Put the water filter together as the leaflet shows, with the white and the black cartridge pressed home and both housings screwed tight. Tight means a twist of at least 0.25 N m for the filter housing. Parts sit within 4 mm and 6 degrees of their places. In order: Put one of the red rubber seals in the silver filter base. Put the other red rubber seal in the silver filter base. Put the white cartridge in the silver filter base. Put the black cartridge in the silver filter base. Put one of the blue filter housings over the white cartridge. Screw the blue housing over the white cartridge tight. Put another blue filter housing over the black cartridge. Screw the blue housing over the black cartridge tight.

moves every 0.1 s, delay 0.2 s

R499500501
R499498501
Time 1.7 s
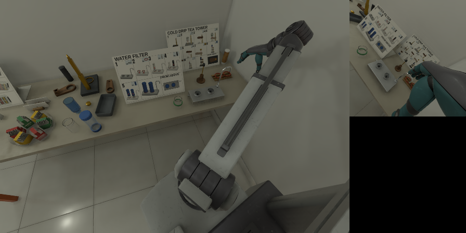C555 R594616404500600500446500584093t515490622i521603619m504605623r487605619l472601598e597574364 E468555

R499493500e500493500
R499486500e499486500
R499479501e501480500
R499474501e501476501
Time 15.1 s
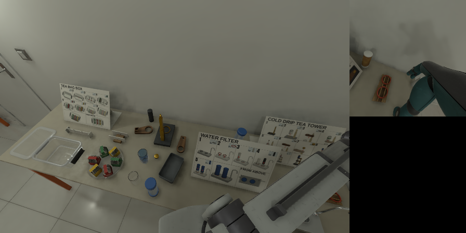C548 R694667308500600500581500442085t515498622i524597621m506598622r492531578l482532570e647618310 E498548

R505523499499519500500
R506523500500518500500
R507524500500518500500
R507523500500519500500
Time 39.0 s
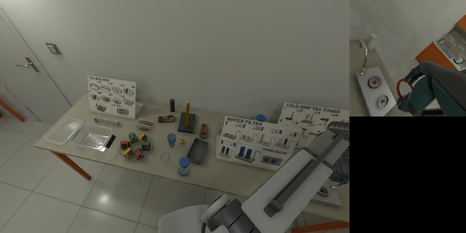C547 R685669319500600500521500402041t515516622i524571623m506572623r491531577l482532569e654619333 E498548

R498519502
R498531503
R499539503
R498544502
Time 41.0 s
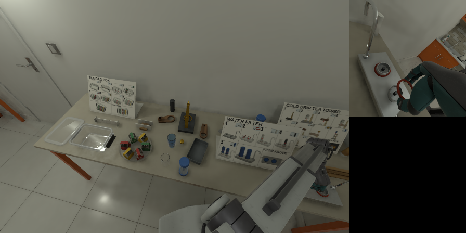C547 R684700320500600500521500402041t515516622i524571623m506572623r491531577l482532569e654645333 E498548

R500515500
R500514500
R499511501
R499508501
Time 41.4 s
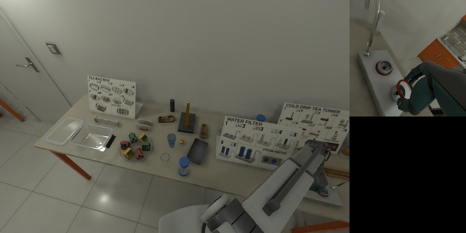C547 R684706320500600500521500402041t515516622i524571623m506572623r491531577l482532569e654650333 E498548

R499506501
Rt500501500
Rt500499500i500501500m500501500
hold
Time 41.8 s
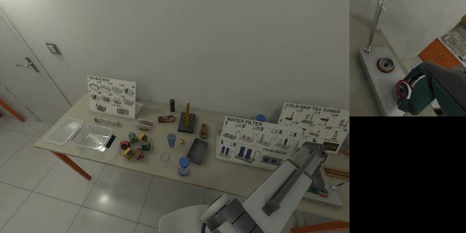C547 R684710320500600500521500402041t515516622i524571623m506572623r491531577l482532569e654653333 E498548

Rt500498500i500502500m500502500
hold
Rt500497500i500503500m500503500
Rt500496500i500506500m500507500
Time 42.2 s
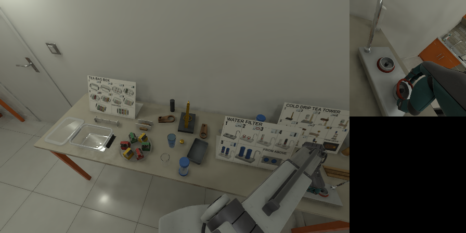C547 R684710320500600500521500402044t515514622i524573623m506573623r491531577l482532569e654653333 E498548

Ri500507500m500507500r500500501l500500501
Rt500499500l500500502
Rt500501500i500503500l500501502
R499502501t500502500
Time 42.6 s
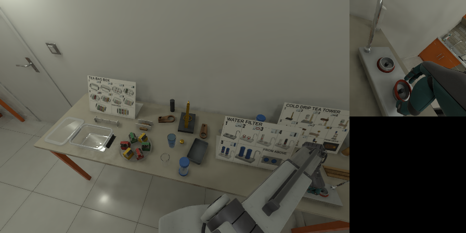C547 R684710320500600500521500402054t515510622i524579623m506579623r491531577l482532569e654653333 E498548

R499505501t500501500i500502500m500502500
R499506501
R500505500i500502500m500502500
R500503500t500496500i500505500m500505500
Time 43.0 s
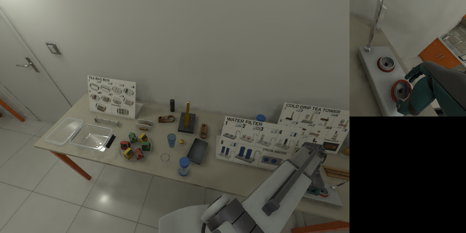C547 R684711320500600500521500402055t515512622i524582623m506582623r491531578l481532570e654654333 E498548

Rt500495500i500505500m500505500
R499500501
hold
hold
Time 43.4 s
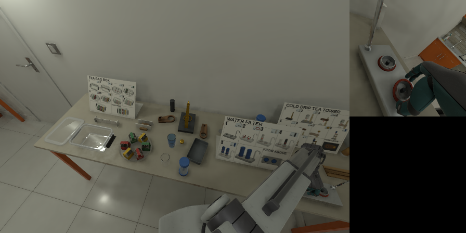C547 R684712320500600500521500402063t515509622i524587623m506586623r491531578l481532570e654655333 E498548

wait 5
R499500500
hold
hold
R500500501
R500499501
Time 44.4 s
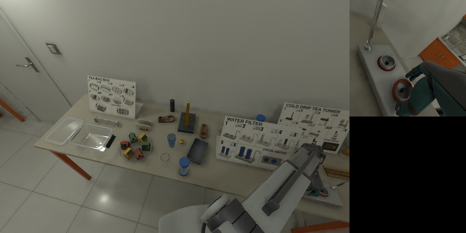C547 R684712319500600500521500402066t515507622i524588623m506588623r491531578l481532570e654655333 E498548

R500495501
R500491500
R501489496
R501489491
R502493485
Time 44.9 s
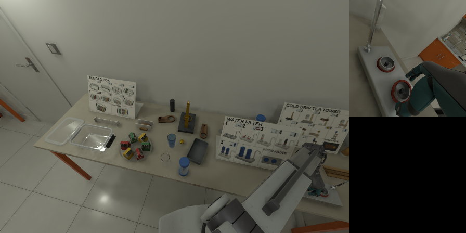C547 R684710319500600500521500402066t515507622i524588623m506588623r491531578l481532570e654654333 E498548

R503498481
R503500479
R503500480
R502502487
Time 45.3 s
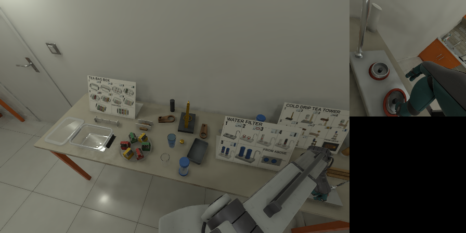C547 R685708312500600500521500402066t515507622i524588623m506588623r491531578l481532570e655651327 E498548

R501505494
R500506497
R500505497
R499502496
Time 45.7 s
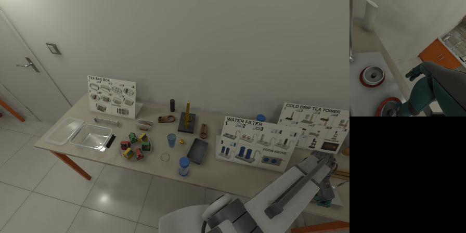C547 R686709307500600500521500402066t515507622i524588623m506588623r491531578l481532570e655652322 E498548

R499500495
R499500495
R499500495
R499501495
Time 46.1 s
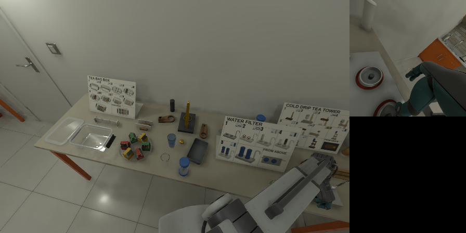C547 R686710305500600500521500402066t515507622i524588623m506588623r491531578l481532570e655653320 E498548

R499502495
R499503495
R499503496
R500501497
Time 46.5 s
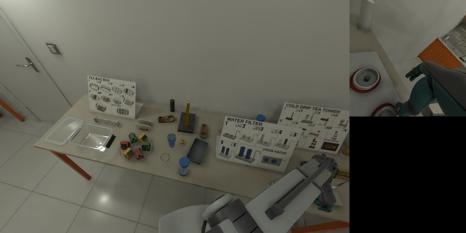C547 R686711302500600500521500402066t515507622i524588623m506588623r491531578l481532570e655654318 E498548

R500500498
hold
hold
hold
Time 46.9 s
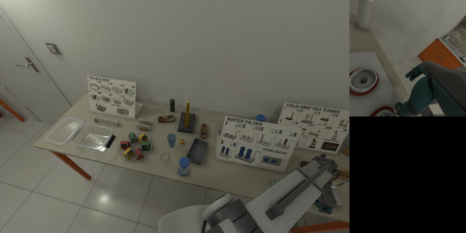C547 R686712301500600500521500402066t515507622i524588623m506588623r491531578l481532570e655654317 E498548

R499488501t500498500i500502500m500502500
R501477500499499500500
R512473497499492500500m500502500
R525475496500485500500
R531480495500482500500
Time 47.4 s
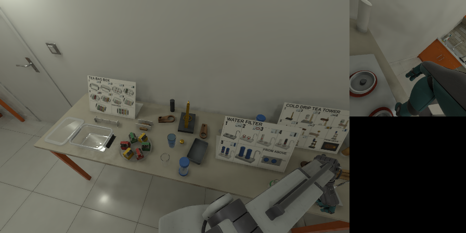C547 R686707300500600500521500402069t515505622i524589623m506589623r491531578l481532570e655651316 E498548

R532485495500481499500
R532487495500480499500
R532487495500480499500
R532489495500480499500
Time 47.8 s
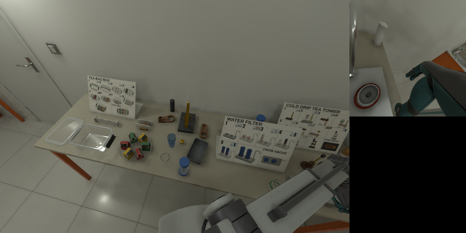C547 R698698298500600500544500410070t515505622i524589623m506590623r491531578l481532570e660643312 E498548

R531490495500480499500
R531489495500480499500
R531489494500481499500
R532489494500481499500
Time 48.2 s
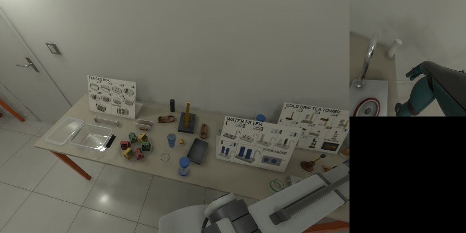C547 R712694296499600500569500427070t515505622i524589623m506590623r491531578l481532570e667639305 E498548

R534488494500480499500
R535488494500480499500
R535489494501480499500
R535490492501480499500
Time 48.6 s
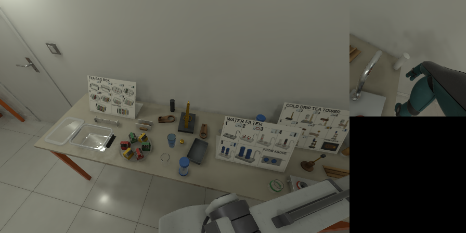C547 R726689293500600499586500450070t515505622i524589623m506590623r491531578l481532570e676635298 E498548

R535491490500481499500
R536492490500480499500
R535494490500480500500
R535496488501480500500
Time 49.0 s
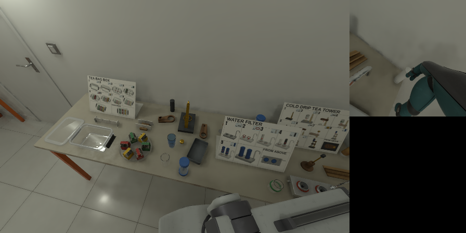C547 R741685289500600499597500476070t515505622i524590623m506590623r491531578l481532570e688632288 E498548

R534497488501481499500
R530498489501484499500
R523499492500487499500
R515500495500491499500
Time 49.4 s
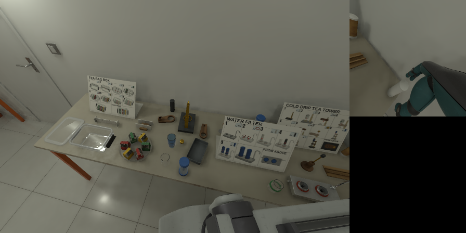C547 R756683284500600500600500505070t515505622i524590623m506590623r491531578l481532570e703631277 E498548

R509499496500494499500
R504499498
R501499500500499500500
hold
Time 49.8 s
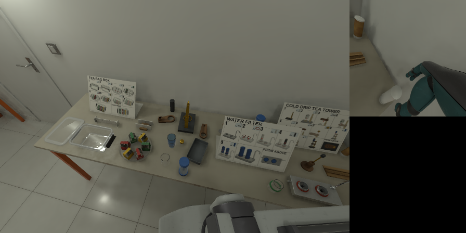C547 R763683281500600500598500520070t515505622i524590623m506590623r491531578l481532570e712631271 E498548

R499498501
hold
hold
hold
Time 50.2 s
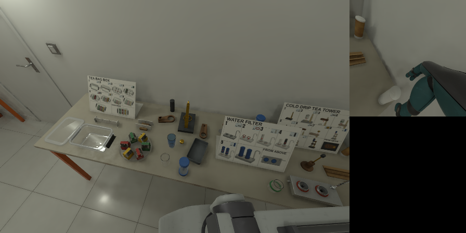C547 R764683281500600500598500521070t515505622i524590623m506590623r491531578l481532570e712631270 E498548

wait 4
R499506502t500502500i500498500m500498500
R499514504t500507500i500499500r500500499l501500499
R499522503t500503500m500499500l501500500
R499526502t500504500i500497500m500497500
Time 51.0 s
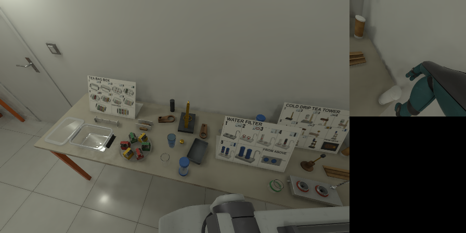C547 R764685281500600500598500521068t515506622i524588623m506589623r491531578l481532570e712632271 E498548

R499526501i500495500m500495500
R499523501i500495500
R499517501t500502500i500497500m500496500
R499511501t500502500
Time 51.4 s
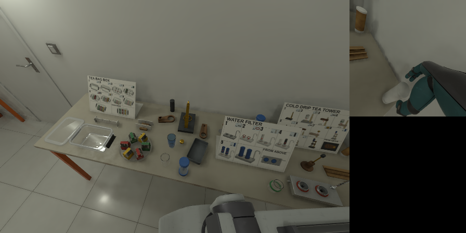C547 R764696281500600500598500521059t515511622i524584623m506585623r491531578l482532570e713641271 E498548

R499506501t500502499i500497500m500497499r500500499
Rt500499500i500499500m500499500r501500500
Rt500499500r501500500
Rt500505500i500497500m500497500r500500498l501500499
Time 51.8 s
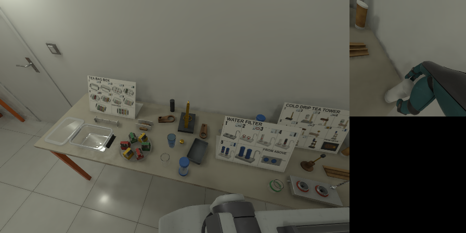C547 R764700281500600500598500521053t515513622i524581623m506581623r491531578l482532570e713646271 E498548

Rt500501500i500498500m500499500r499500500l500500501
Rt500504500i500495500m500496500l500500501
Rt500505500i500493500m500493500
Rt500509500i500490500m500490500
Rt500509500i500495500m500495500
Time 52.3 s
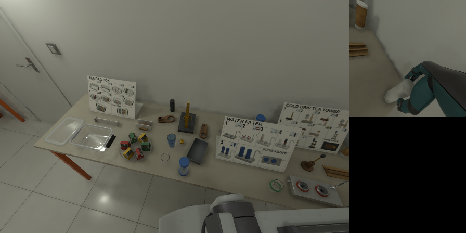C547 R764700281500600500598500521049t515515622i524578623m506579623r491531578l482532570e713646271 E498548

Rt499507500i500495500m500495500
Rt500499500i500498500m500499500r500500499
Rt501503498i499494499m500497499r500499497l501500498
Rt502509497i499494499m500496498r500499496l502499496
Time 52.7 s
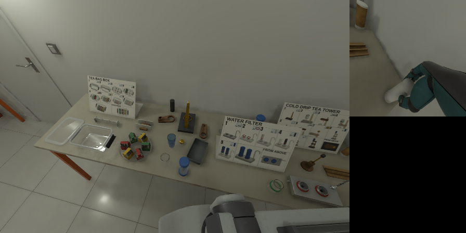C547 R764700281500600500598500521034t515522623i524572623m506571623r491531579l482532570e713646271 E498548

Rr500499496
Rt501511498i499493499m500495499r500499496l502499496
Rr500499496l501499496
Rr500499496l501499496
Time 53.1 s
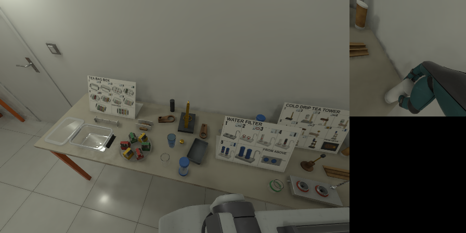C547 R764700281500600500598500521033t515522622i524570623m506569622r491530576l483531567e713646271 E498548

Rr500499496l501500496
R499495501t501517496i499490499m500493498r500499496
R499489501t502521494i499488498m500491497r500499496l501500498
R495481502t502521494r500499496l500500498
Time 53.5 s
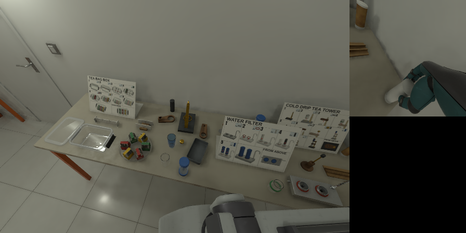C547 R764700281500600500598500521032t515522622i524569623m506568622r491529571l483530562e713646271 E498548

R489474505500499500500t502523493i498486497m500489497r500500496
R477473508500498500500r500500496l500501498
R463479512500497500500
R453486515500496500500
